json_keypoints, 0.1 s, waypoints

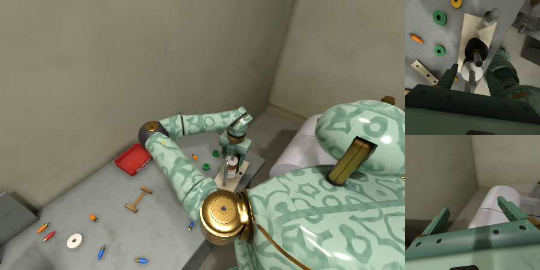R 520 -342 1007, 92 -20 -34, -21 -98 2, 110. L 415 128 931, -1 0 -100, -60 -80 1, 65. Base. Camera -115 312 1594, 72 -8 -69, -11 -99 1
{"right": {"points": [410.2, -317.3, 1048.6, 533.8, -278.0, 1005.9, 506.9, -405.2, 1009.1]}, "left": {"points": [416.3, 127.5, 1051.4, 389.6, 93.7, 931.7, 440.5, 161.4, 931.2]}, "base": [0.0, 0.0, 0.000]}

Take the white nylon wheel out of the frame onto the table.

{"right": {"points": [409.7, -317.0, 1047.4, 533.9, -277.7, 1006.6, 507.0, -404.9, 1009.5]}, "left": {"points": [415.9, 127.3, 1051.8, 399.8, 106.9, 931.9, 430.2, 147.9, 931.7]}, "base": [0.1, 0.1, 0.000]}
